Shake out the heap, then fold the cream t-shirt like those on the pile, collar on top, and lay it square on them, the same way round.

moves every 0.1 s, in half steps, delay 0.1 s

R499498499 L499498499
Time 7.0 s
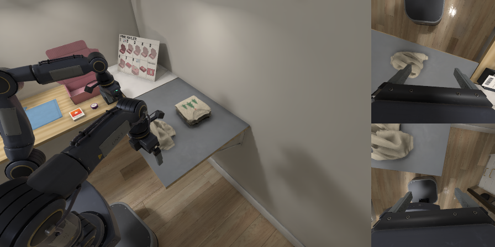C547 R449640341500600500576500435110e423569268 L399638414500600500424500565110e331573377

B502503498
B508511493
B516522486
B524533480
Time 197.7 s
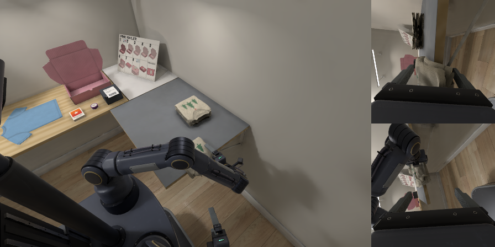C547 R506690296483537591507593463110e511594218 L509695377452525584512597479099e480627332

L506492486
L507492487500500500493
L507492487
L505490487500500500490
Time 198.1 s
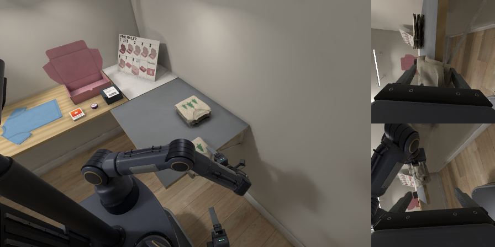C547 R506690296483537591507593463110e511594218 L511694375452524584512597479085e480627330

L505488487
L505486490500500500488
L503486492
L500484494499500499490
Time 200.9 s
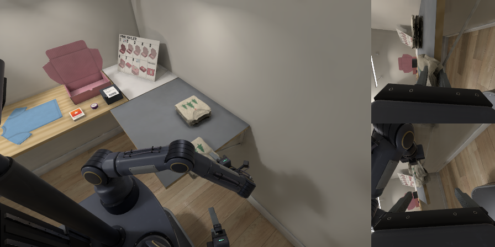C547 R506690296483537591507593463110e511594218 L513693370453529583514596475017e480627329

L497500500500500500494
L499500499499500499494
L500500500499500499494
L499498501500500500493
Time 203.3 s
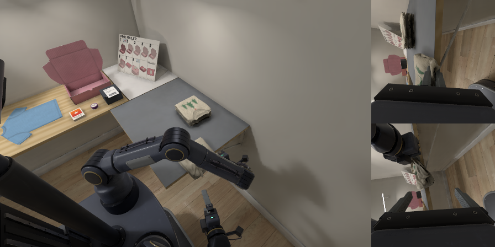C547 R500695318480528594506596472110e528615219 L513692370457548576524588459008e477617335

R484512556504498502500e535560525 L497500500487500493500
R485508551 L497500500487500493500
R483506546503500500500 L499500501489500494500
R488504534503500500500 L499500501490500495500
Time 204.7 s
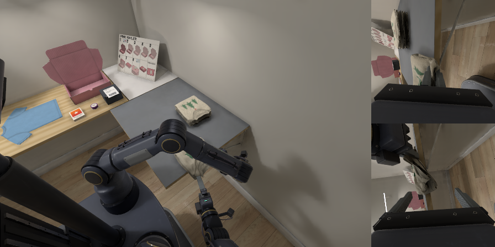C547 R496698335479524595505597477110e538632229 L513691371460558571529582450008e474611339

R494496531
R495496532
R495496535e509512530
R495496535e509508533
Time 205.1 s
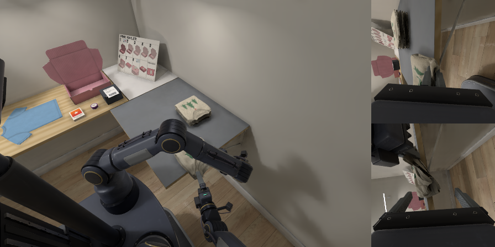C547 R495698341479524595505597477110e540633235 L513691371460558571529582450008e474611339

R493496534e508504537
R492498532e508502537
R489496532
R488496531
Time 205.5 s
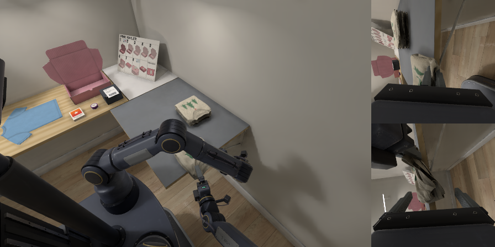C547 R494697348479524595505597477110e542635242 L513692371460558571529582450008e474611339

R489496532
R491498531
R489498529
R488498525
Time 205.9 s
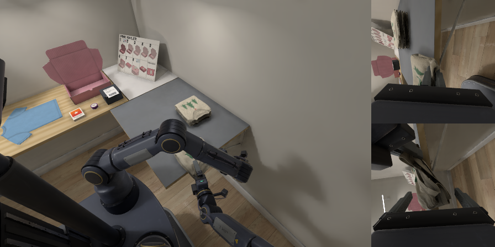C547 R492697355479524595505597477110e542634251 L513691371460558571529582450008e474611339

R490496521e502504520
R493496515e501504513
R497496508e500500508
hold
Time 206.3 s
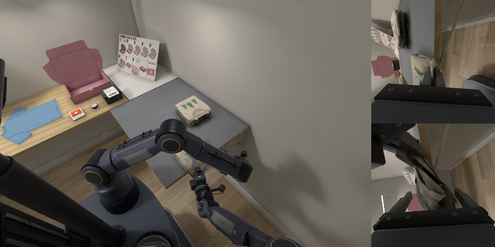C547 R491696359479524595505597476110e543634256 L513691371460558571529582450008e474611339

hold
R497500500
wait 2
R496500501
hold
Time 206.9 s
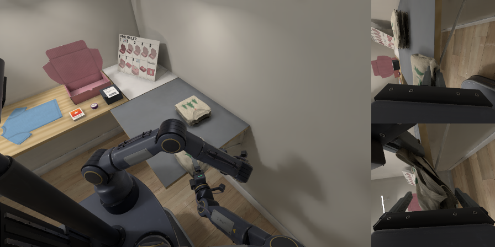C547 R491696359479524595505597477110e543634257 L513691371460558571529582450008e474611339

hold
hold
R497494500500500500495
R499492499500500500488
R500490494
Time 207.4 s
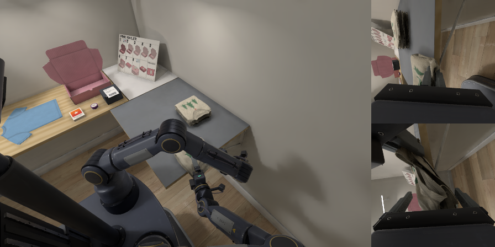C547 R491696359479524595505597477110e543634257 L513691371460558571529582450008e474611339

R503488492500500500479
R503486489
R505486487500500500489
R503486489
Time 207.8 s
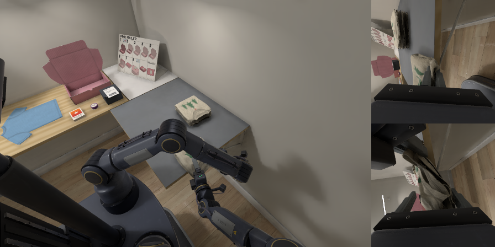C547 R491694358479524595505597476089e542632254 L513691371460558571529582450008e474611339

R503484492499500499487
R502484493
R500484494497500500489
R499484496496500498500
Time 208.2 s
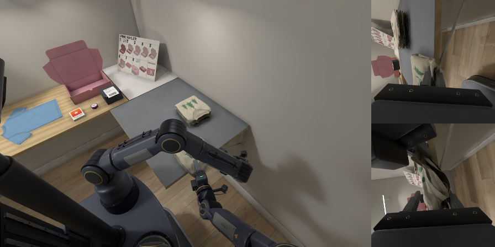C547 R493691356479525595506597476065e541627251 L513691371460558571529582450008e474611339

R497484497496500498496e493480493
R497488500e496488496
R497492500e497494497
hold
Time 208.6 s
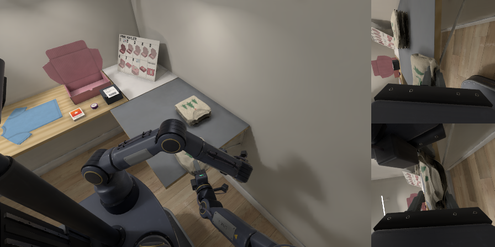C547 R493688355479527594506596473050e540623250 L513691371460558571529582450008e474611339

hold
hold
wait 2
R499504499499500499490
R499508499499500499480
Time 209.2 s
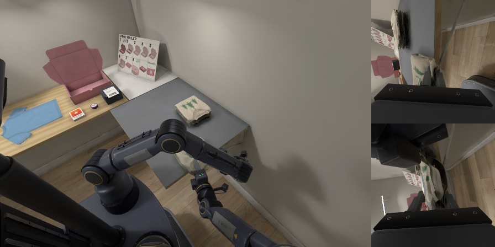C547 R492688355479527594506596474050e540623250 L513691371460558571529582450008e474611339

R499510499
R499512499500500500470
R500512497
R500512497500500500478
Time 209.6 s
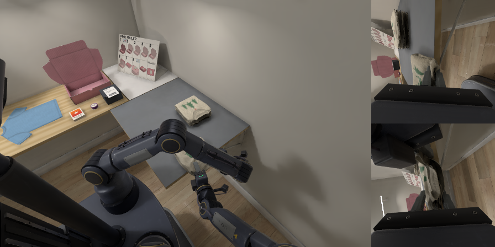C547 R493690355479528594506596473031e540624250 L513691371460558571529582450008e474611339

R500510497
R497510497
hold
R497502500
